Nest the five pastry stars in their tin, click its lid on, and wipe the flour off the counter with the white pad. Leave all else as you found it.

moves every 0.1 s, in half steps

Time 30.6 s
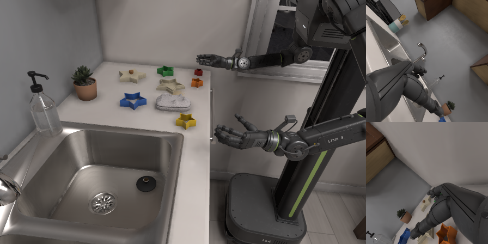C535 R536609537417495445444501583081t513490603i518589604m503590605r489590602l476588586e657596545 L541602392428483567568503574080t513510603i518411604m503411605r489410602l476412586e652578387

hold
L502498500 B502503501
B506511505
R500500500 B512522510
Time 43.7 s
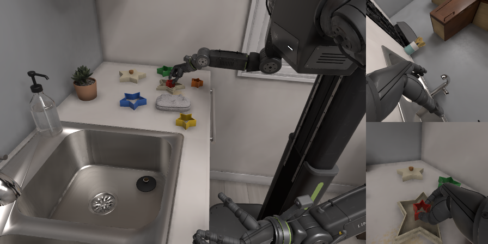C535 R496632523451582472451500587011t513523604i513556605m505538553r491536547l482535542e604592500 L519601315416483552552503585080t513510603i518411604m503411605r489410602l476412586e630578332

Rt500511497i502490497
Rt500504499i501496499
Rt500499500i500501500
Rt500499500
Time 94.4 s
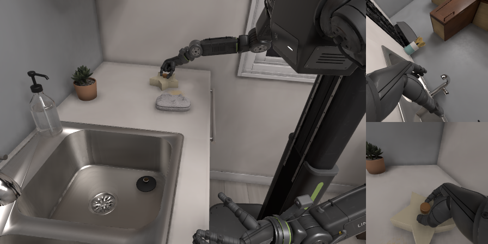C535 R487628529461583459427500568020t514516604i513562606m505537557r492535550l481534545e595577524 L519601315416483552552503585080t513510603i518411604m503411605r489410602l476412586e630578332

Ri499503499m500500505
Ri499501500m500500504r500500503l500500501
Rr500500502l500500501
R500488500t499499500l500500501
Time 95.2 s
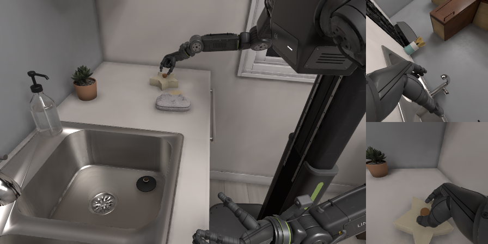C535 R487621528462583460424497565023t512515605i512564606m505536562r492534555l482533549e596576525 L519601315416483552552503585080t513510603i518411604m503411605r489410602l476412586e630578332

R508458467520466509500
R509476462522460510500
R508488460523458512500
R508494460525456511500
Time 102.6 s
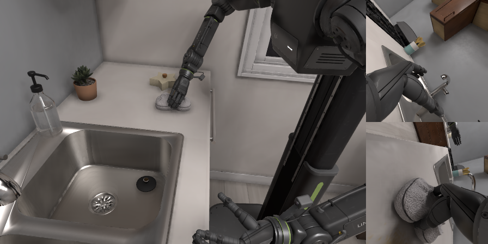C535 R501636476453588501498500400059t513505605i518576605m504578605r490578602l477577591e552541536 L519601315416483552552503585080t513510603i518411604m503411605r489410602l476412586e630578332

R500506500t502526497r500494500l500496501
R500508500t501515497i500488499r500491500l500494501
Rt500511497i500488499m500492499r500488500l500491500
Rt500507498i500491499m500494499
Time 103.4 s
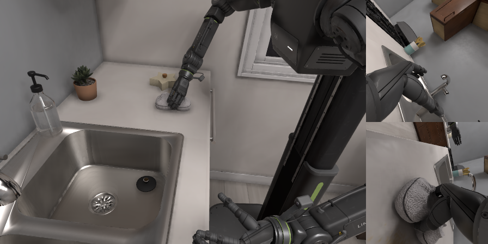C535 R500637476453588501498500400057t513503604i517572605m504573605r489573602l477567591e552542535 L519601315416483551552503585080t513510603i518411604m503411605r489410602l476412586e630578332

hold
Rt500507500i500495500r500499500
R504502514r500499500
R507502531r500499500
R513502556t500507500i501495500m500498500r500499500
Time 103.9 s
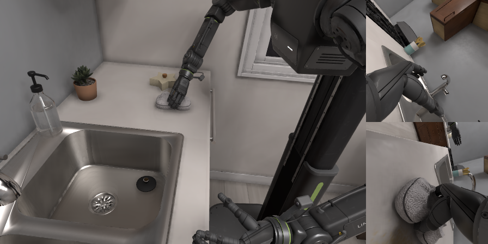C535 R501637478453588501498500400059t513502604i517574605m504574605r489575602l477567591e553542536 L519602315416483552552503585080t513510603i518411604m503411605r489410602l476412586e630578332

R518502576
R523502589t500506501
R525502595r500499500
R526502594
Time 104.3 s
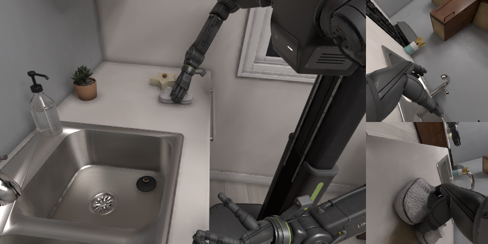C535 R503637489453588501498500400063t512499604i518574605m504575605r489575602l477567591e558539539 L519601315416483552552503585080t513510603i518411604m503411605r489410602l476412586e630578332

R527502591
R524502579
R523502565
R522502548
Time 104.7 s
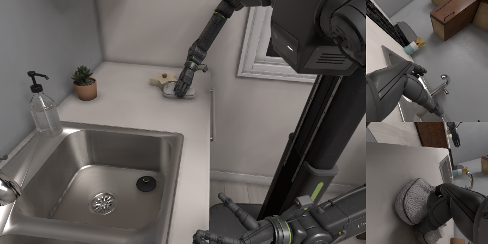C535 R507637502453588501498500400064t512498604i518574605m504575605r489576602l477567591e564537542 L519601315416483552552503585080t513510603i518411604m503411605r489410602l476412586e630578332

R522502533
R529502520
R539500511
R547500504
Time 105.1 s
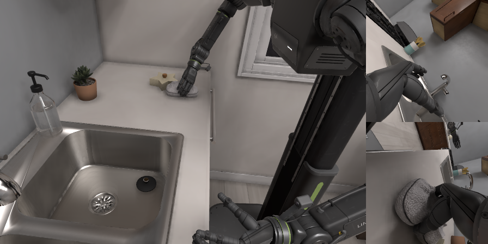C535 R512637506453588501498500400064t512498604i518574605m504575605r489576602l477567591e568536543 L519601315416483552552503585080t513510603i518411604m503411605r489410602l476412586e630578332

R548500502
R528502500
R500502500
R474502499
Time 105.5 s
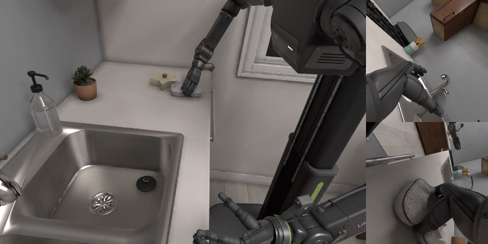C535 R515637506453588501498500400064t512498604i518574605m504575605r489576602l477567591e571535544 L519601315416483552552503585080t513510603i518411604m503411605r489410602l476412586e630578332

R458502500
R456500496
R463500492
R473502479
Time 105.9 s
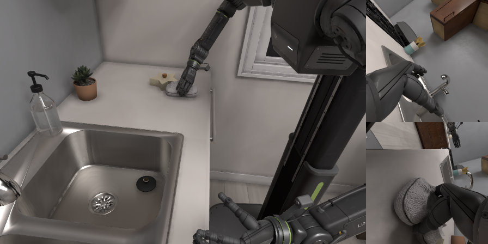C535 R509637505453588501498500400064t513498604i518574605m504575605r489576602l477567591e567536543 L519601315416483552552503585080t513510603i518411604m503411605r489410602l476412586e630578332

R478502464
R480500447
R478500434
R482500443
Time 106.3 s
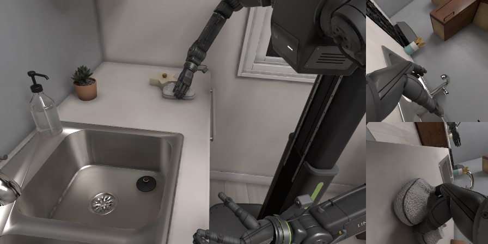C535 R506637497453588501498500400064t513498604i518574605m504575605r489576602l477567591e563537542 L519601316416483552552503586080t513510603i518411604m503411605r489410602l476412586e630578332

R489500462
hold
hold
hold
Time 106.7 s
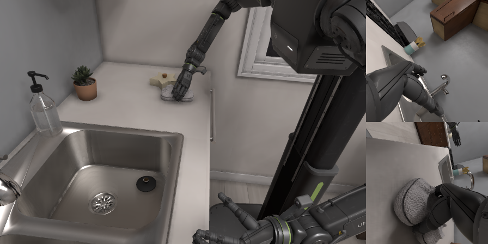C535 R505637494453588501497500400064t513498604i518574605m504575605r489576602l477567591e561538541 L519601315416483552552503585080t513510603i518411604m503411605r489410602l476412586e630578332

R496502479500498500500
R491502459
R486502434500496500500
R483500422500496500500
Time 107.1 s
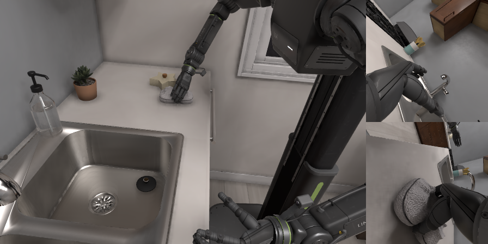C535 R503637488453588501499500400064t512497604i518574605m504575605r489576602l477567591e559539539 L519601316416483552552503585080t513510603i518411604m503411605r489410602l476412586e630578332

R483500417500496500500
R485500420500496500500
R487500436
R491500450
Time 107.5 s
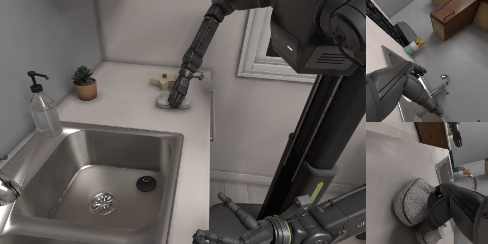C535 R501637477453588500501501400064t512497604i518574605m504575605r489576602l477567591e552541536 L519601315416483551552503586080t513510603i518411604m503411605r489410602l476412586e630578332

hold
hold
R500502493
hold
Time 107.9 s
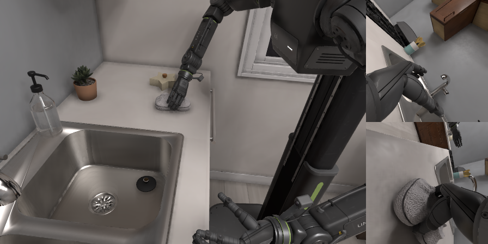C535 R500637474453588500501500400064t512497604i518574605m504575605r489576602l477567591e550541534 L519601315416483552552503585080t513510603i518411604m503411605r489410602l476412586e630578332

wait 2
Rt500508501i500497501m500499500r500501501l500503500
R502500499t500497500i500509499m500510499r500510499l499514497
Rt500487496i500520495m500519496r500519497l499523493
Rt500486495i500521494m500517497r500518496l500520492
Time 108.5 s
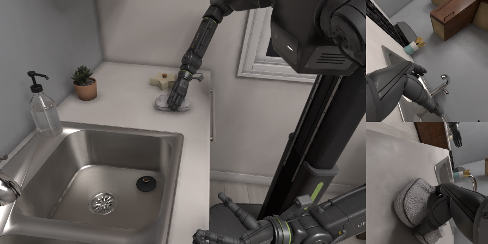C535 R500637474453588500501500400081t512491603i518584604m504585604r489585601l476580589e550542534 L519601315416483552552503585080t513510603i518411604m503411605r489410602l476412586e630578332

Rt500487494i500517493m500517494r500514496l501512494
Rt501493497i500508497m500508497l501505496
Rt501498499i500502499
Ri500499501l500503498
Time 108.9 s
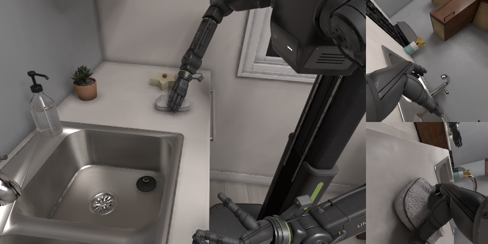C535 R500637474453588500501500400081t513479598i518600598m504599600r489599597l477591583e550542534 L519601315416483552552503585080t513510603i518411604m503411605r489410602l476412586e630578332

R502488499t500501500l500503497
R502470499
R503446501l499503498
R501426502
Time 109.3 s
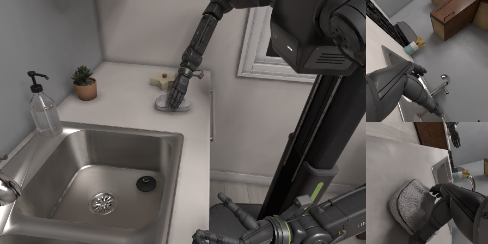C535 R500632474453588500501500400081t513480598i518599599m504599600r489599597l477593582e550539535 L519601315416483552552503585080t513510603i518411604m503411605r489410602l476412586e630578332

R501420506
R501426513l500502498
R501434518l500501499
R502440522
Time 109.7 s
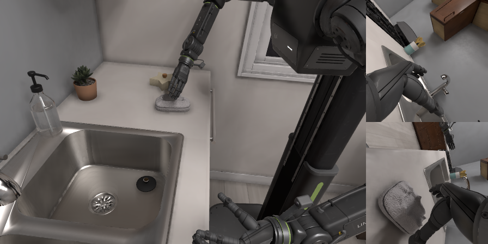C535 R500621476453588500501500400081t513480598i518599599m504599600r489599597l477595581e551528537 L519601315416483551552503585080t513510603i518411604m503411605r489410602l476412586e630578332

R503444524498498501500l499502498
R504450533e545476524 Le500500500
R503454540500500500500e557490529
R503456547e571500532
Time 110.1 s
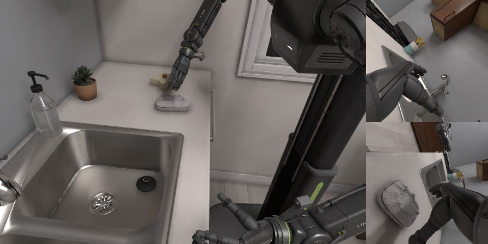C535 R500613480452588498502498400081t513480598i518599599m504599600r489599597l477594581e555522540 L519602315416483552552503585080t513510603i518411604m503411605r489410602l476412586e630578332

R504454556e574500530
R504464556e568504527
R504476542e548506518
Re528504511
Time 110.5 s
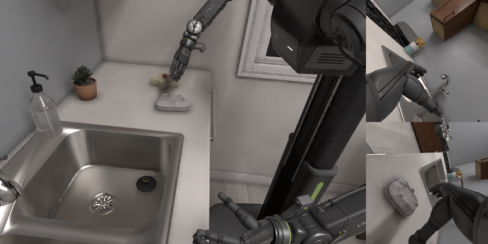C535 R501608488453588499501500400081t513480598i518599599m504599600r489599597l477594581e566522544 L519601315416483552552503585080t513510603i518411604m503411605r489410602l476412586e630578332

hold
R501498502
hold
hold
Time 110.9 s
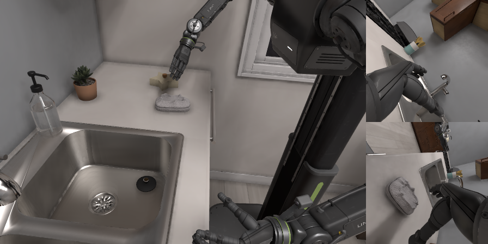C535 R501607489453588500501500400081t513480598i518599599m504599600r489599597l477595581e568522544 L519601315416483552552503585080t513510603i518411604m503411605r489410602l476412586e630578332

hold
hold
hold
hold
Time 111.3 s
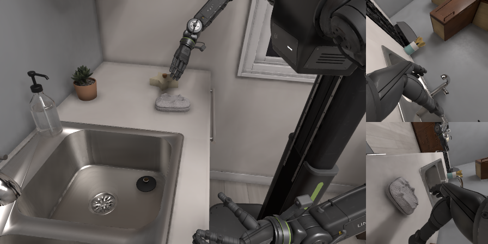C535 R501607489453588500501500400081t513480598i518599599m504599600r489599597l476595580e568522544 L519601315416483552552503585080t513510603i518411604m503411605r489410602l476412586e630578332

hold
